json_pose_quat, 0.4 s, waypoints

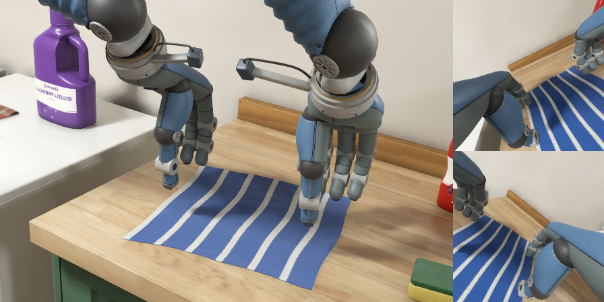R 757 -531 983, -1 0 -100, 98 20 -1, 76, tips 27 24 198, 37 125 200, 7 126 200, -22 127 194. L 715 -296 983, 1 -6 -100, -98 -20 0, 76, tips 27 -24 198, 37 -126 200, 7 -126 200, -22 -127 194. Camera -45 -854 1428, 78 48 -41, 55 -83 6
{"right": {"position": [0.757, -0.531, 0.983], "rotation": [0.006, -0.632, -0.775, 0.002], "gripper": 0.076, "thumb": [0.027, 0.024, 0.198], "index": [0.037, 0.125, 0.200], "middle": [0.007, 0.126, 0.200], "ring": [-0.022, 0.127, 0.194]}, "left": {"position": [0.715, -0.296, 0.983], "rotation": [0.020, 0.775, -0.632, 0.023], "gripper": 0.076, "thumb": [0.027, -0.024, 0.198], "index": [0.037, -0.126, 0.200], "middle": [0.007, -0.126, 0.200], "ring": [-0.022, -0.127, 0.194]}}

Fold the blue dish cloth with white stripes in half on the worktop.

{"right": {"position": [0.764, -0.531, 0.977], "rotation": [0.000, -0.630, -0.776, 0.000], "thumb": [0.027, 0.023, 0.198], "index": [0.037, 0.126, 0.200], "ring": [-0.022, 0.126, 0.194]}, "left": {"position": [0.713, -0.302, 0.977], "rotation": [0.023, 0.775, -0.630, 0.028], "gripper": 0.075, "thumb": [0.027, -0.023, 0.198], "index": [0.037, -0.125, 0.200], "ring": [-0.022, -0.126, 0.194]}}
